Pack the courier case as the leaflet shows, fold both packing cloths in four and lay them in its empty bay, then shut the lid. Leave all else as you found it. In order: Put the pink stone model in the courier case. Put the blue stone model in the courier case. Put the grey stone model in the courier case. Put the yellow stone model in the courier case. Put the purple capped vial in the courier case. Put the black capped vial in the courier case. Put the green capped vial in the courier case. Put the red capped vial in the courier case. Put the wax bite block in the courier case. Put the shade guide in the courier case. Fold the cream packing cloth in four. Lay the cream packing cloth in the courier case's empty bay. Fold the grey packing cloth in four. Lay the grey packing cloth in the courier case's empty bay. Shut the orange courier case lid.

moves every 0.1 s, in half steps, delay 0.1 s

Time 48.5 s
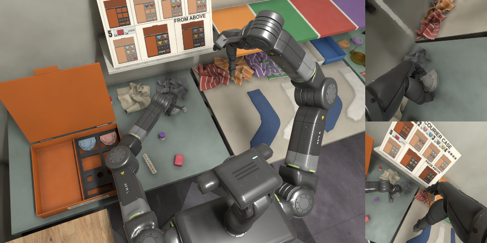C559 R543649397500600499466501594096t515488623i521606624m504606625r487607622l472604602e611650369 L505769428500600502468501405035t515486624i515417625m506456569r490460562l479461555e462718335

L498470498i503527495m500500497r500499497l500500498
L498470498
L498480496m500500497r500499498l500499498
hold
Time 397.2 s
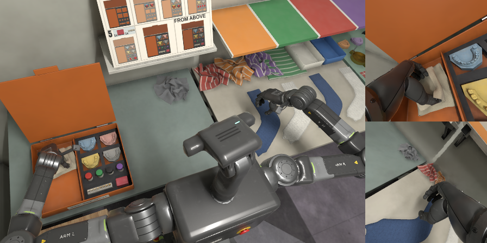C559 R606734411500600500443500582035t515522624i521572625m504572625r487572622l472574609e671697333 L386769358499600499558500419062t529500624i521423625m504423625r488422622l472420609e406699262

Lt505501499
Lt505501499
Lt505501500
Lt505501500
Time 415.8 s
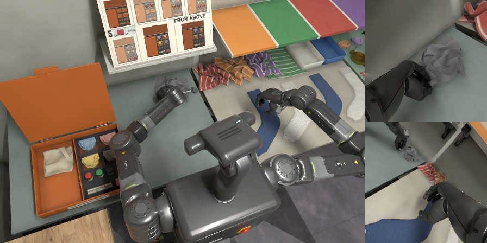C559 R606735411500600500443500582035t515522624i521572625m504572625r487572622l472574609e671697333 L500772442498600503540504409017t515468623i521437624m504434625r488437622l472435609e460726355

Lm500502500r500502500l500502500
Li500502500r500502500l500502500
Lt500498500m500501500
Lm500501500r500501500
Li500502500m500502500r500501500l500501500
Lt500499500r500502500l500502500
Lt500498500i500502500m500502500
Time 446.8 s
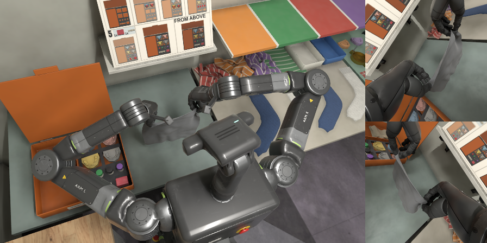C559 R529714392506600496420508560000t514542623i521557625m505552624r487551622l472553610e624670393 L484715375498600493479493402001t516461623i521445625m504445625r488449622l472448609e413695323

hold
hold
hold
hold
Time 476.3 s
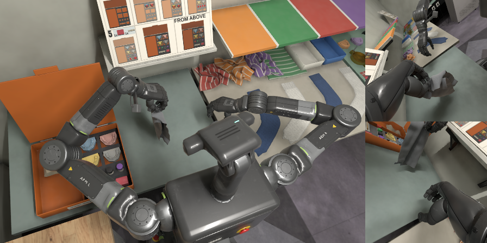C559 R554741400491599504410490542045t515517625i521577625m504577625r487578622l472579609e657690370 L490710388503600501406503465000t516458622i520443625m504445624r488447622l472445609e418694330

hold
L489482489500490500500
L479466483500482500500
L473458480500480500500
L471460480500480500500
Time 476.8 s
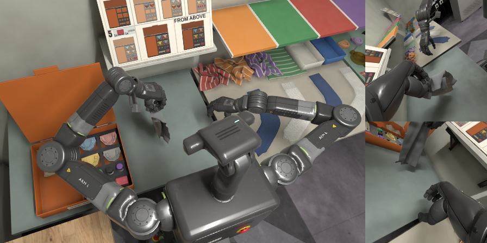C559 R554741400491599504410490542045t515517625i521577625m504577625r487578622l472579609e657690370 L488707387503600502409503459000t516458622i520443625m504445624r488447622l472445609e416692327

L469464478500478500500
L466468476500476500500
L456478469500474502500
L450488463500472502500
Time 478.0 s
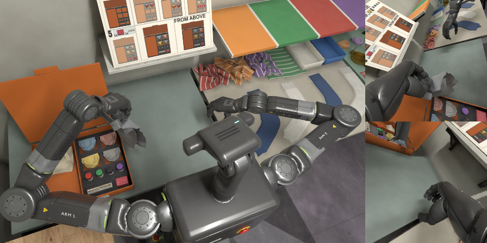C559 R554741400491599504410490542045t515517625i521577625m504577625r487578622l472579609e657690370 L459696367502600503447503415000t516458621i520443624m504445624r488448622l472445609e404687293

L451498461500474502500
L451500461498474502500
L453500461498474500500m500503499
L453500461500474500500
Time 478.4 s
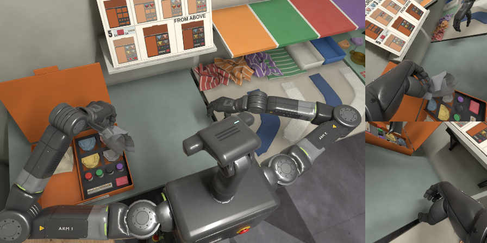C559 R554741400491599504410490542045t515517625i521577625m504577625r487578622l472579609e657690370 L449696359500600503464503407000t516458621i520443624m504445624r488448622l472445609e403688279

L451498461500476500500
L451498461498476500500t501490496
L450498463498474500500
L450498465498474502500l500501500
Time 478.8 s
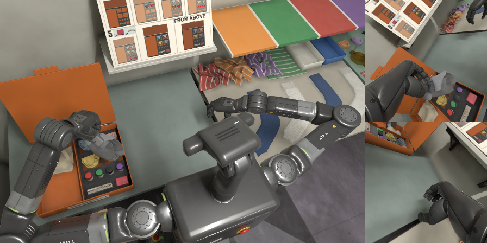C559 R554740400491599504410490542045t515517625i521577625m504577625r487578622l472579609e657690370 L438696351501600502483503402000t516458621i520443624m504446624r488448622l472445609e405689266

L450498465498474502500
L450498463500476500500
L451498461500476500500
L451498461498474502500
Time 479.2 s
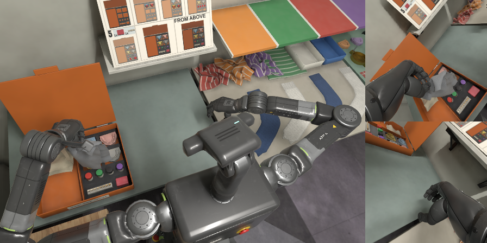C559 R554740400491599504410490542045t515517625i521577625m504577625r487578622l472579609e657690370 L427696343500600502501502400000t515458621i520443624m504446624r488448622l472446609e408690255

L456498463498478502500
L462498465498484500500e514508467
L464500468498486500500e514510471
L464500468500488500500
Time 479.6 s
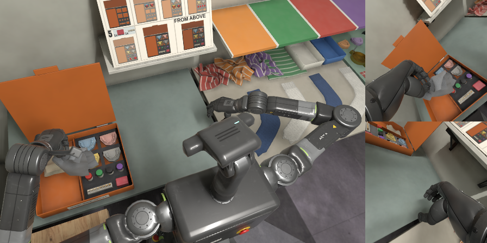C559 R554740400491599504410490542045t515517625i521577625m504577625r487578622l472579609e657690370 L418696334499600501517501402000t515458621i520443624m504446624r488448622l472446609e412691246

L464502468500488500500
L464500468498488500500
L466502468498488502500
L466502468498488502500
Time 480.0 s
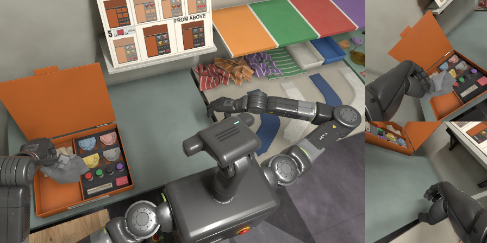C559 R554740400491599504410490542045t515517625i521577625m504577625r487578622l472579609e657690370 L410697327500600501526501404000t515458621i520443624m504446624r488448622l472446609e416693239

L466500466498488500500
L466500466500488500500
L470502468500488500500
L474504472498490500500
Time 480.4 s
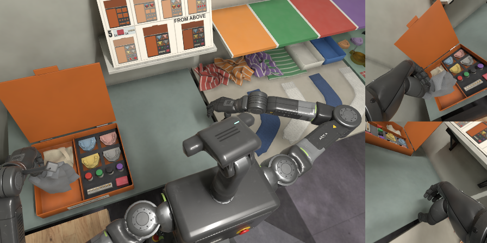C559 R554740400491599504410490542045t515517625i521577625m504577625r487578622l472579609e657690370 L403697319499600500535500406000t515458621i520443624m504446624r488448622l472446609e420693234

L479506479498494500500e511510485
L485508485500496500500
L489510487500496500500
L491510489500496500500
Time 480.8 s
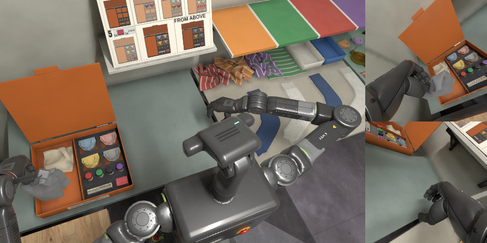C559 R554740400491599504410490542045t515517625i521577625m504577625r487578622l472579609e656690370 L398699314500600500540500408000t515458621i520443624m504446624r488448622l472446609e423694230

L496506494
hold
hold
L500498504
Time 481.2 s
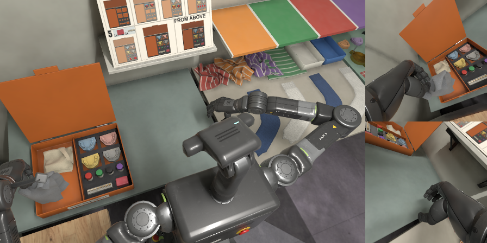C559 R554740400491599504410490542045t515517625i521577625m504577625r487578622l472579609e657690370 L397700312500600500541500409000t515458621i520443624m504446624r488448622l472446609e425695228

hold
hold
hold
hold
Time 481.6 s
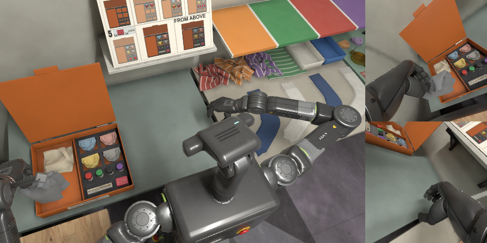C559 R554740400491599504410490542045t515517625i521577625m504577625r487578622l472579609e657690370 L397700312500600500541500409000t515458621i520443624m504446624r488448622l472446609e424695228

hold
hold
hold
hold
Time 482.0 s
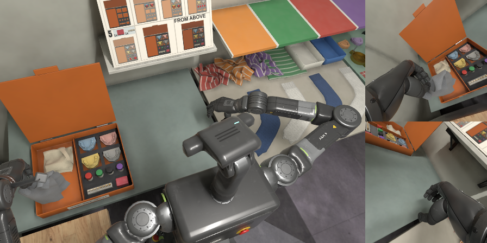C559 R554740400491599504410490542045t515517625i521577625m504577625r487578622l472579609e657690370 L397700312500600500541500409000t515458621i520443624m504446624r488448622l472446609e424695228

hold
hold
hold
hold
Le504492494
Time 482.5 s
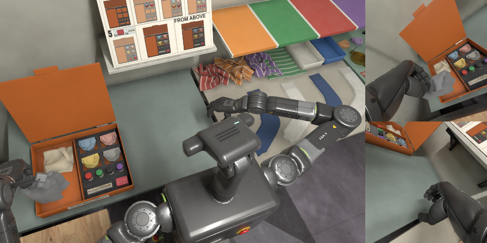C559 R554740400491599504410490542045t515517625i521577625m504577625r487578622l472579609e657690370 L397700312500600500541500409000t515458621i520443624m504446624r488448622l472446609e424695228

Le513476485
Le519464479
Le521456481
Le525450480
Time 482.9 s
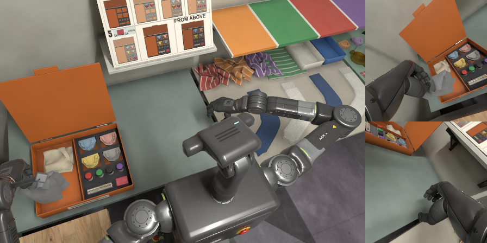C559 R554740400491599504410490542045t515517625i521577625m504577625r487578622l472579609e656690370 L397700312500600500541500409000t515458621i520443624m504446624r488448622l472446609e427690226

Le527448482
Le527446486
Le529444488
Le531442490
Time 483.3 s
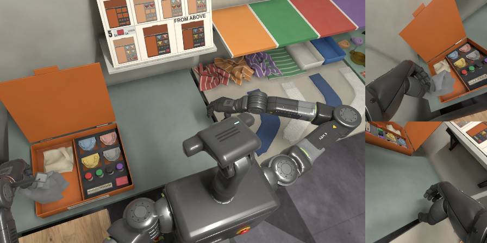C559 R554740400491599504410490542045t515517625i521577625m504577625r487578622l472579609e656690370 L397700312500600500541500409000t515458621i520443624m504446624r488448622l472446609e432679222

Le532440494
Le532440498
Le524456500
hold
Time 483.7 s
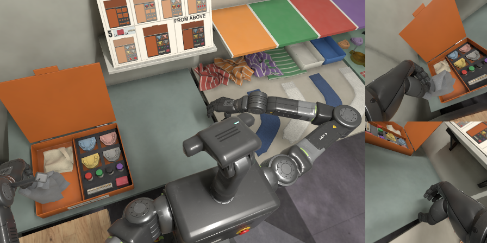C559 R554740400491599504410490542045t515517625i521577625m504577625r487578622l472579609e656690370 L397700312500600499541500409000t515458621i520443624m504446624r488448622l472446609e438667221

hold
hold
L502516498
L502530494
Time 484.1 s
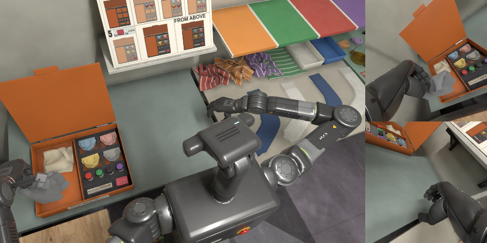C559 R554740400491599504410490542045t515517625i521577625m504577625r487578622l472579609e657690370 L397701312500600500541500409000t515458621i520443624m504446624r488448622l472446609e440664221

L502538494
L502538494
L502534494
L505530492
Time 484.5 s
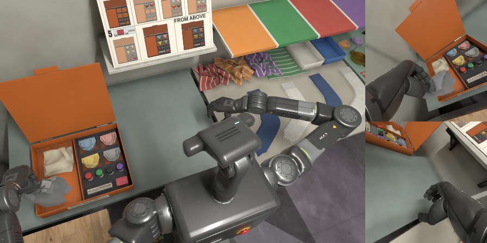C559 R554740400491599504410490542045t515517625i521577625m504577625r487578622l472579609e657690370 L397709310500600500541500409000t515458621i520443624m504446624r488448622l472446609e441666220

L507524490
L507516486
L507512486
L507512484
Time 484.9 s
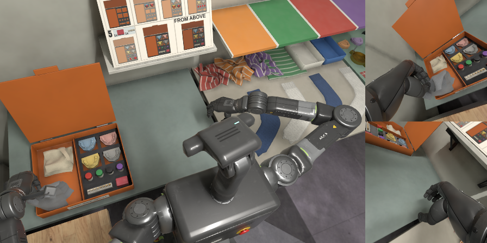C559 R554740400491599504410490542045t515517625i521577625m504577625r487578622l472579609e657690370 L399714307500600500541500409000t515458621i520443624m504446624r488448622l472446609e444667217

L507512484
L505508486
L503504492
hold
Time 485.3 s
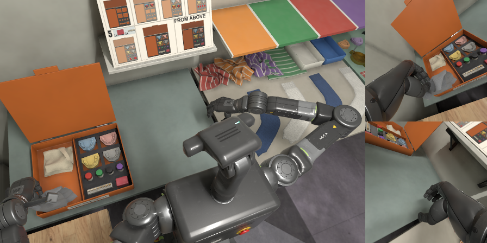C559 R554740400491599504410490542045t515517625i521577625m504577625r487578622l472579609e656690370 L400716303500600500541500409000t515458621i520443624m504446624r488448622l472446609e447668215

hold
hold
hold
L500498504
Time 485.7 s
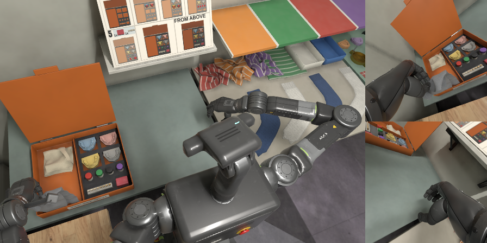C559 R554740400491599504410490542045t515517625i521577625m504577625r487578622l472579609e656690370 L400716303500600500541500409000t515458621i520443624m504446624r488448622l472446609e448668215

L500498506
hold
hold
hold
